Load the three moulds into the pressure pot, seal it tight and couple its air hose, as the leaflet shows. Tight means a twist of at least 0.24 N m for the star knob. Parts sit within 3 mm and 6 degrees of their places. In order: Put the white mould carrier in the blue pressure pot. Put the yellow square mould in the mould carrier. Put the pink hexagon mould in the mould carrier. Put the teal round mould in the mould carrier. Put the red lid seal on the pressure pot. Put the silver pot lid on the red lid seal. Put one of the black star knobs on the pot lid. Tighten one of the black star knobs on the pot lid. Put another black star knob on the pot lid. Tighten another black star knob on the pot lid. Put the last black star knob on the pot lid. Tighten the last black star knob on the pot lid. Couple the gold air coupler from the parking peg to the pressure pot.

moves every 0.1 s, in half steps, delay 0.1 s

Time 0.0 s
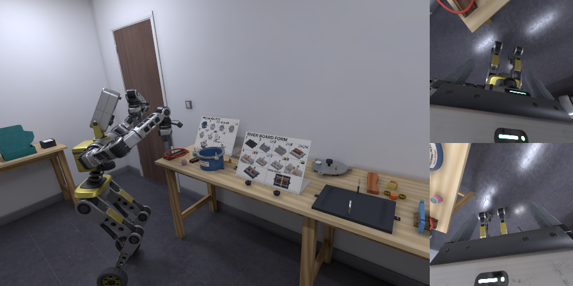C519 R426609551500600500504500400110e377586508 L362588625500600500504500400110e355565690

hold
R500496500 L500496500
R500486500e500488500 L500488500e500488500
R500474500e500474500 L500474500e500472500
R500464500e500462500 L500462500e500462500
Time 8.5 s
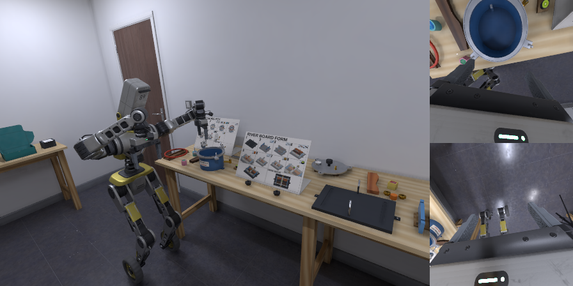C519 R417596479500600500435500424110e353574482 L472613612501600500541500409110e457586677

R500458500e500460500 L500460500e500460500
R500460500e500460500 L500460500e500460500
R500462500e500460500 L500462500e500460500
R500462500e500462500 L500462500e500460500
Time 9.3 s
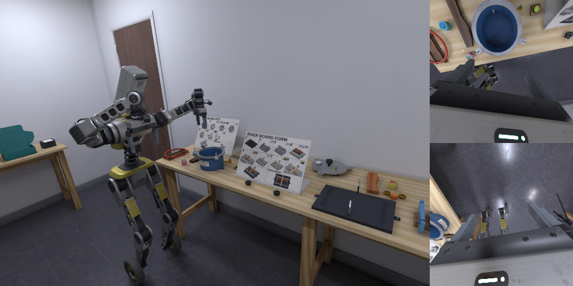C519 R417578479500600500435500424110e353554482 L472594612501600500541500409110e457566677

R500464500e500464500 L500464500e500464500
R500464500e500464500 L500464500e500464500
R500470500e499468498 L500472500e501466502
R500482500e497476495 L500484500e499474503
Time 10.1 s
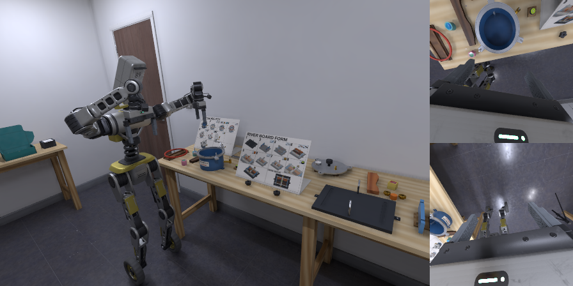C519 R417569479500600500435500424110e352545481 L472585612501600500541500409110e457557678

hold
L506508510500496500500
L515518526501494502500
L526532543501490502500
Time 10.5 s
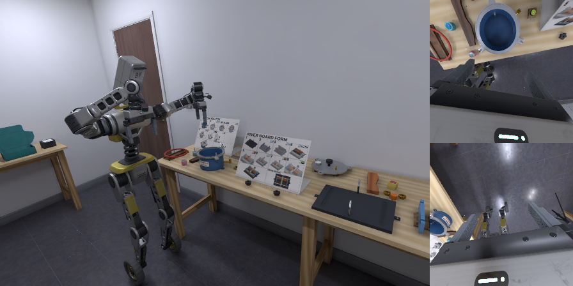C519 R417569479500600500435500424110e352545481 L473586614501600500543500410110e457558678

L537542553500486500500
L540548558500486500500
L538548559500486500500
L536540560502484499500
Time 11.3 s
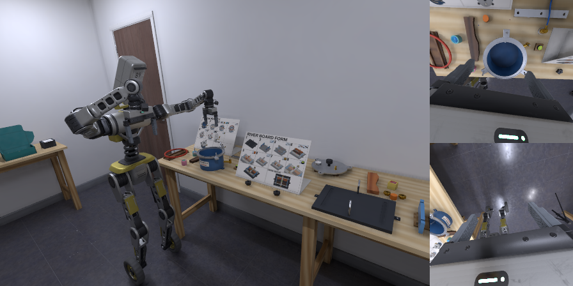C519 R417569479500600500435500424110e353546481 L489602643503600505565502424110e444574691

L533496583512474489500e477512515
L533496583512474489500
L533498583510474490500
L528498574510476490500e484500512
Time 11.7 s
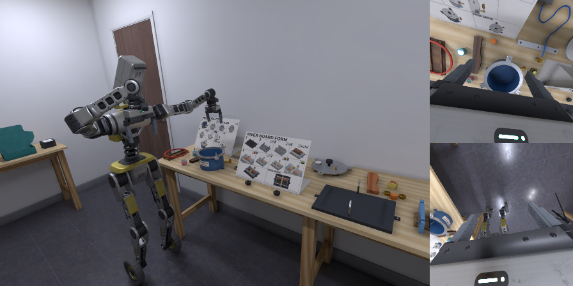C519 R417569479500600500435500424110e352545481 L496601661509599514579501439110e440577695

L524496562509480492500
L518496548508486493500e489490509
L511496533506490494500
L505498518
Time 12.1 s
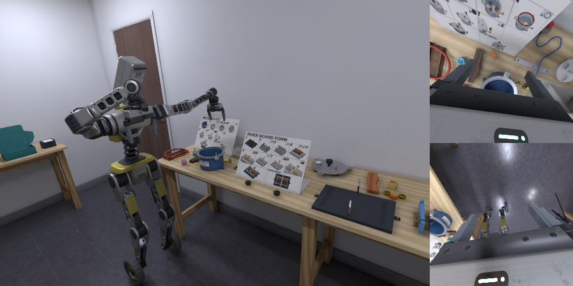C519 R417569479500600500435500424110e353545481 L499601671512597520585500448110e437576696

hold
hold
hold
B502500500
B509500500
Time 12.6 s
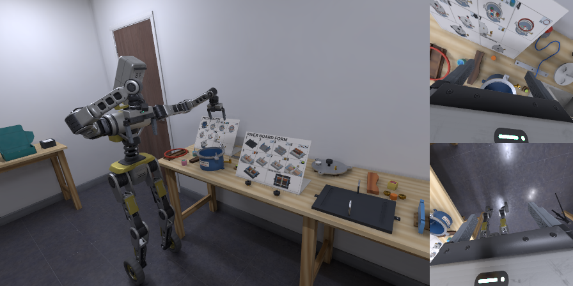C519 R417569479500600500435500424110e353545481 L500601673512597521586500449110e437575696

B519500500
B529500500
B538500500
B546500500
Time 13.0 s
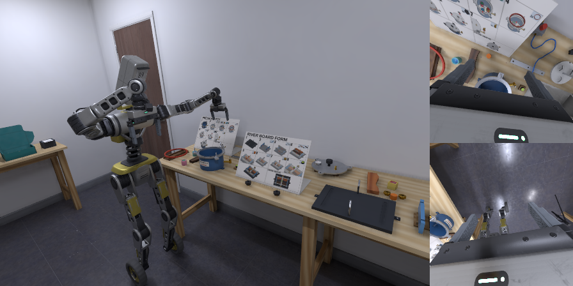C519 R426568472500600500435500424110e362545474 L509600665512597521586500449110e446575689

B552500500
B558500500
B563500500
B566500500
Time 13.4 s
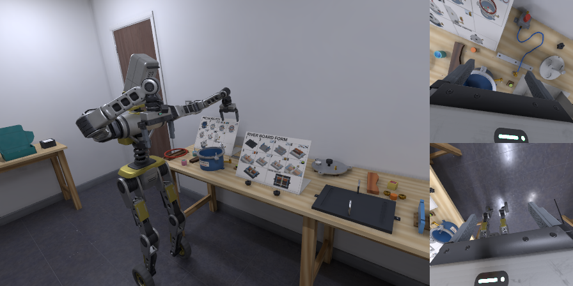C519 R443568458500600500435500424110e375545462 L525600651512597521586500449110e460575677

B567500501
B567500501
B566500500
B563500500
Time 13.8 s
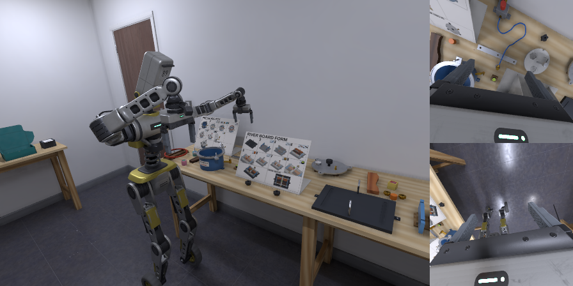C519 R468569437500600500436500424110e404545439 L551601630512597521586500449110e488575654

B559500500
B554500500
B547500500
B539500500
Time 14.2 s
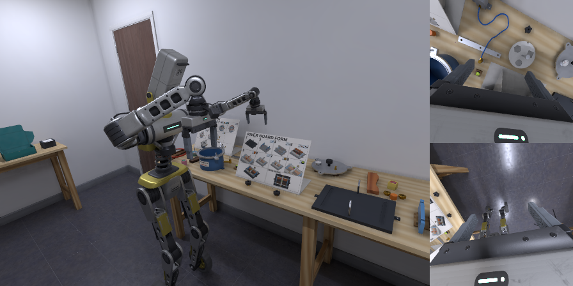C519 R485569423500600500436500424110e418545426 L567601616512597521586500449110e502575642

B531500500
B522500500
B512500500
hold
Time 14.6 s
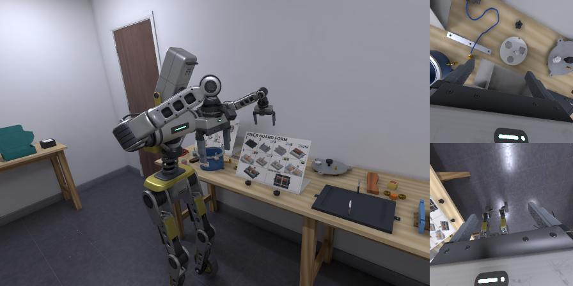C519 R495569414500600500436500424110e430545416 L577601608512597521586500449110e514575632

hold
hold
hold
hold
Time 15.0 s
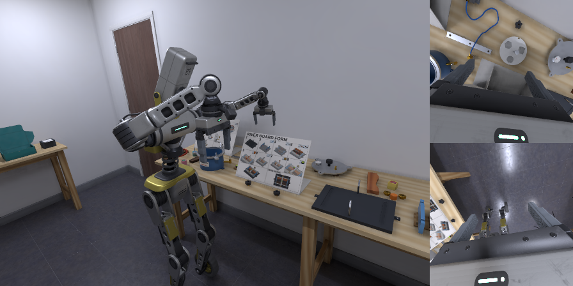C519 R494569415500600500436500424110e430545417 L577601608512597521586500449110e514575632

hold
hold
L507506501498504501465
L518512499497510502500
L529518498494518506500
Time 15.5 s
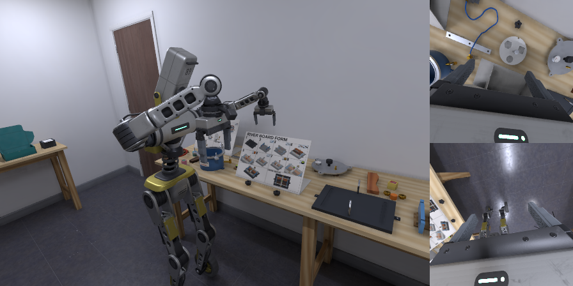C519 R494569415500600500436500424110e430545417 L578601608512597520585500447081e514575632

L537524497492524507500
L542526497491526508500
L542526497491526508500
L539528496492526507500
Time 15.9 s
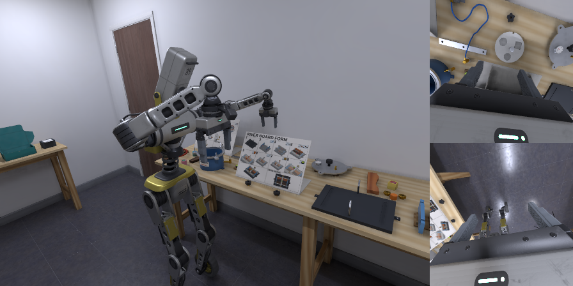C519 R495569415500600500436500424110e430545417 L586606607509599512574501433075e519573629

L537532497492526507500
L535542497492524507500
L530552497494522506500
L529560498496520505500
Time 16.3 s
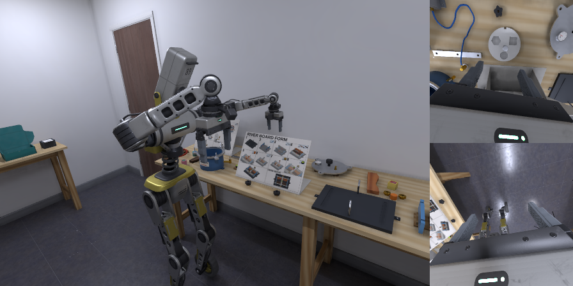C519 R495569415500600500436500424110e430545417 L594615607505600504561500420075e524571625

L526566497496516505500
L521566497496514505500
L517558497497514504500
L511542499497510502500
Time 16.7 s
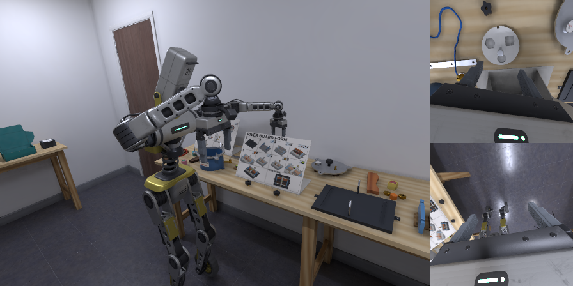C519 R495569415500600500436500424110e430545417 L599627606502600501551500414075e528570622

L507528501498506501500
L503514501
hold
hold
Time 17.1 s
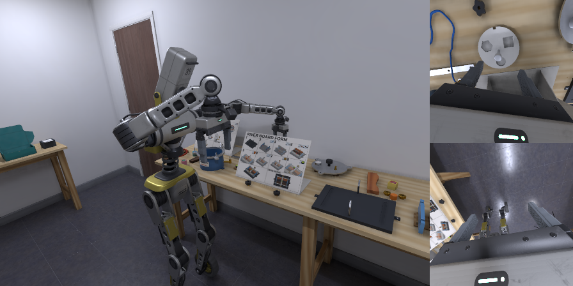C519 R495569415500600500436500424110e430545417 L601634606500600500546500411075e530570619

L501500502
hold
hold
L498512501500502500470
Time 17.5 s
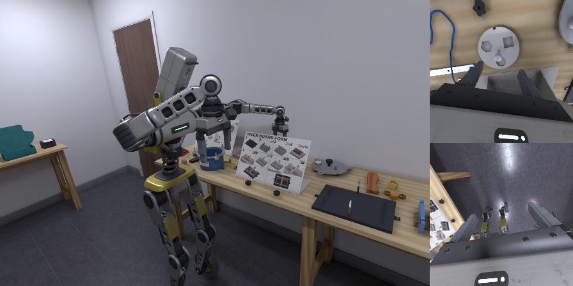C519 R495569415500600500436500424110e430545417 L601634606501600500547500411075e530570619

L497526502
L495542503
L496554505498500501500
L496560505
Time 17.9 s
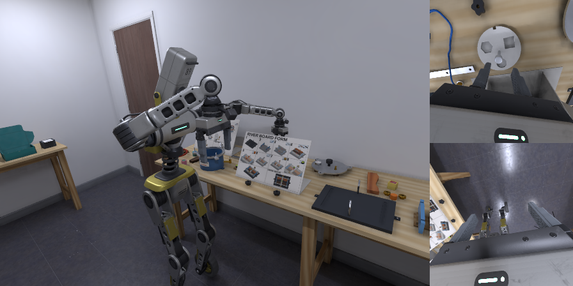C519 R495569415500600500436500424110e430545417 L600640607501600500546500411045e530571619

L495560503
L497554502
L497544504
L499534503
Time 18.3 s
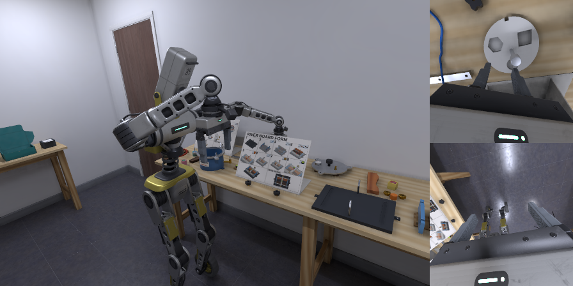C519 R495569415500600500436500424110e430545417 L599652607500600499546500411045e532572617

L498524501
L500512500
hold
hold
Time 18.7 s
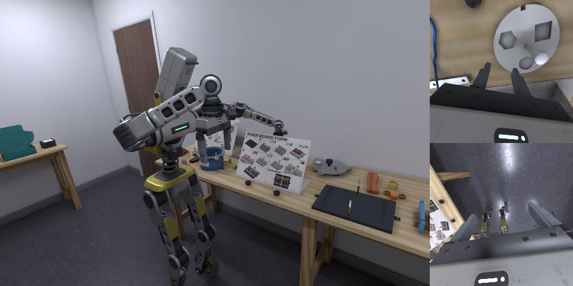C519 R495569415500600500436500424110e430545417 L599658608500600499546499411045e533573615

L500488500500500500515
L502476499
L502462503
L505454509
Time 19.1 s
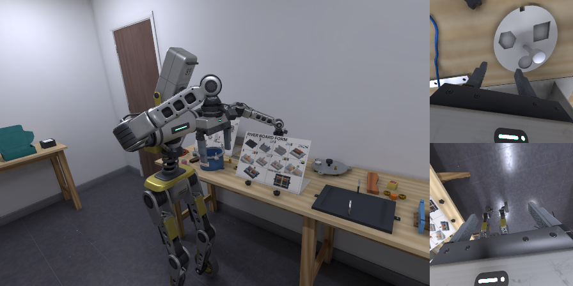C519 R495569415500600500436500424110e430545417 L599656608500600499546499411060e533573616

L510456513
L512466516
L512476516
L511484512
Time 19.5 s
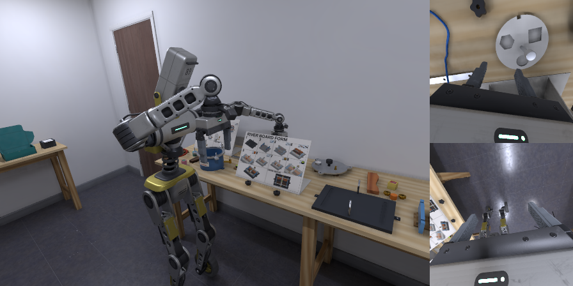C519 R495569415500600500436500424110e430545417 L601647610500600499546499411060e532572618

L507492505
hold
L500500500
hold
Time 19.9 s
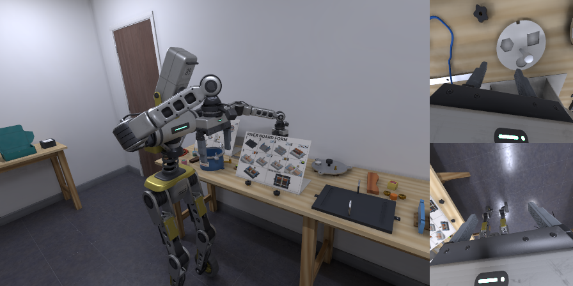C519 R495569415500600500436500424110e430545417 L602644612500600499546499411060e533571617

hold
B509500500
B524500500
B537500500
B539500500
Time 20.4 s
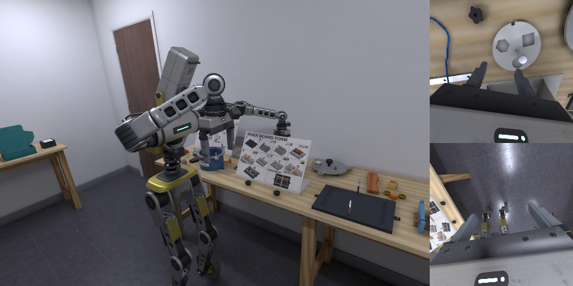C519 R501568409500600500436500424110e437545411 L609644606500600499546499411060e539571611

B530500500
B513500500
hold
hold
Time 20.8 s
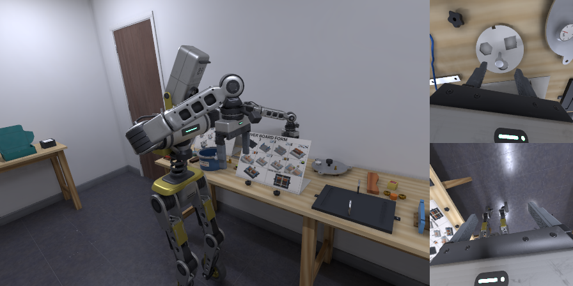C519 R508569404500600500436500424110e443545406 L615644601500600499546500411060e545571606

hold
hold
hold
hold
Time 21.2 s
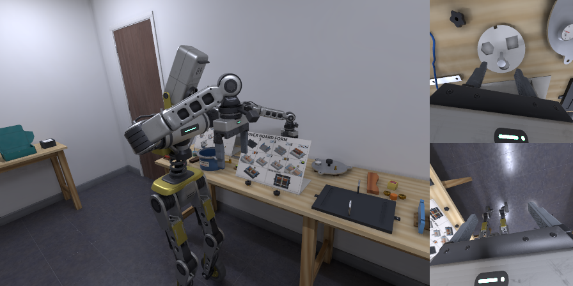C519 R507569404500600500436500424110e442545406 L615644601500600499546499411060e545571606

L500508500500500500480
L500520500
L501534502
L501542502
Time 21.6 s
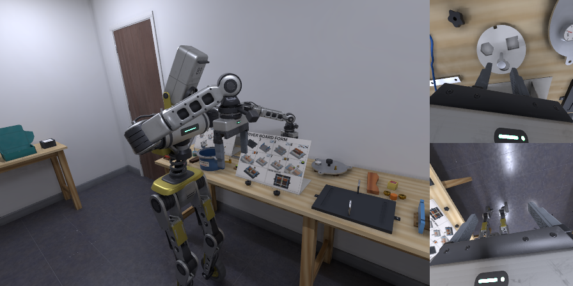C519 R507569404500600500436500424110e442545406 L615648601500600499546499411040e546572605

L501542502
L502536499
L501526502
L500518500
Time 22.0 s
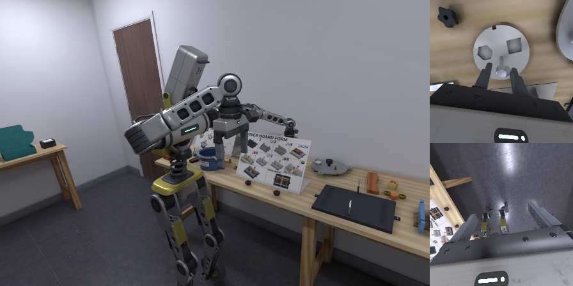C519 R507569404500600500436500424110e442545406 L615656602500600499546499411040e548575602

hold
L500502500
hold
hold
L500500500502500499460
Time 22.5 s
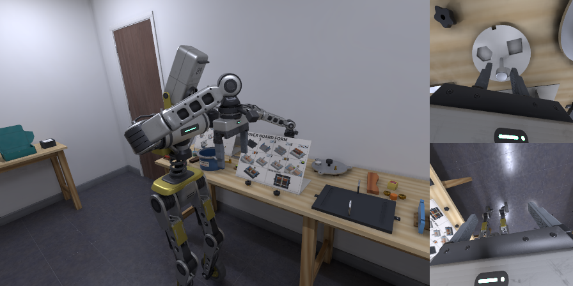C519 R507569404500600500436500424110e442545406 L615657602500600499546499411040e549575602

hold
hold
hold
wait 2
L500488500
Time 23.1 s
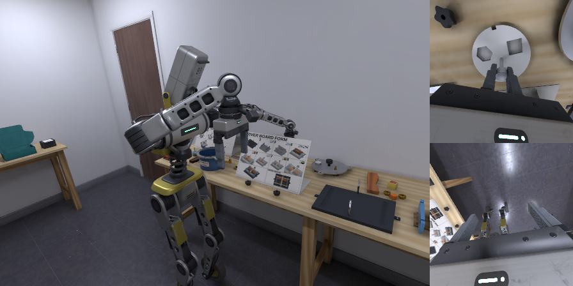C519 R507569404500600500436500424110e442545406 L615658602500600500546500411021e548575602

L499472498
L498450497
L496436493
L493432492
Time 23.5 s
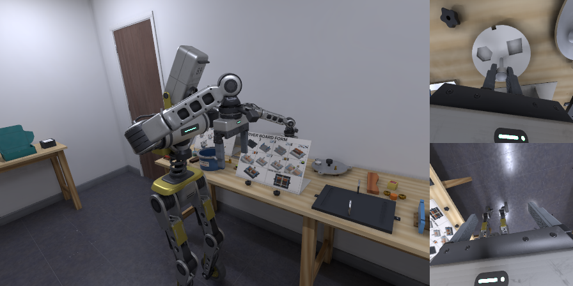C519 R507569404500600500436500424110e442545406 L615650601500600500546500411021e546572606

L490434490
L484436484498502501500
L480438477498504501500
L478440473500504500500
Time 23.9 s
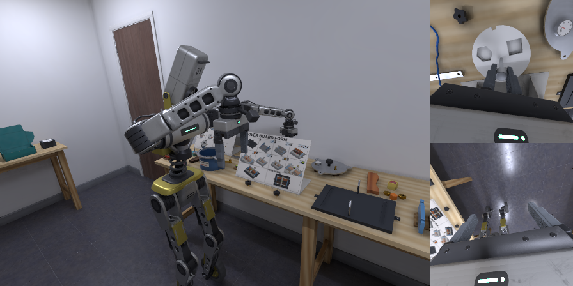C519 R507569404500600500436500424110e443545406 L612636598500600500545500411021e541570611

L477442472500504500500
L477442472
L479444475500504500500
L480448477
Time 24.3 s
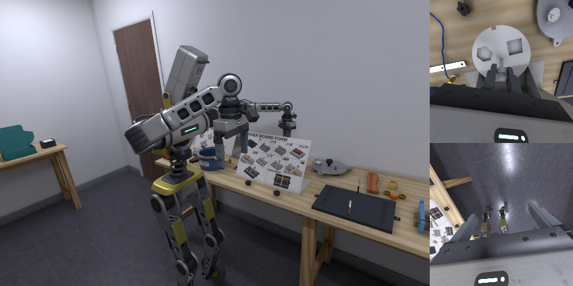C519 R507569404500600500436500424110e443545406 L607623592500600500543500410021e538570613

L482454480498502501500
L487466485498502501500
L491478489500502500500
L496488493
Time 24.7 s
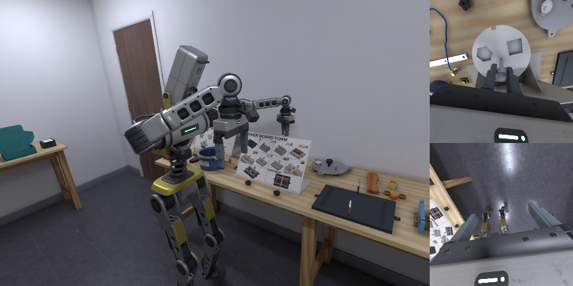C519 R507569404500600500436500424110e442545406 L604614589500600500541500409021e537570614

hold
hold
hold
B498500500
B492500500
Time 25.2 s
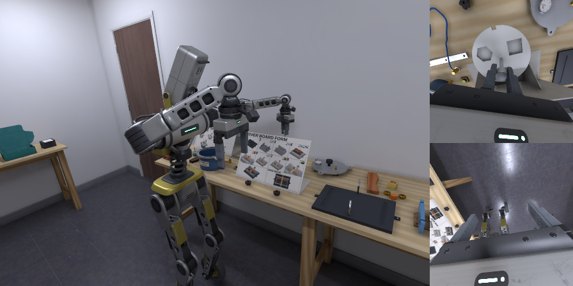C519 R507569404500600500436500424110e442545406 L603614588500600500541500409021e537570614

B483500500
B473500500
B465500500
B457500500
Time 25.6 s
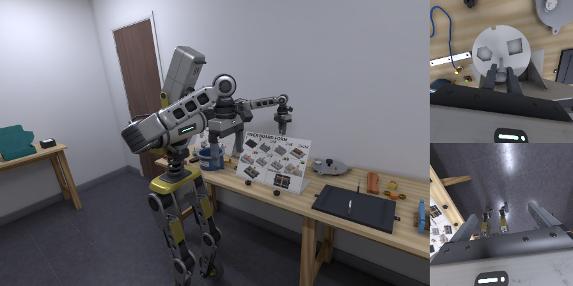C519 R501569410500600500436500424110e434545413 L597614593500600500541500409021e529570621

B451500500
B445500500
B440500500
B436500500
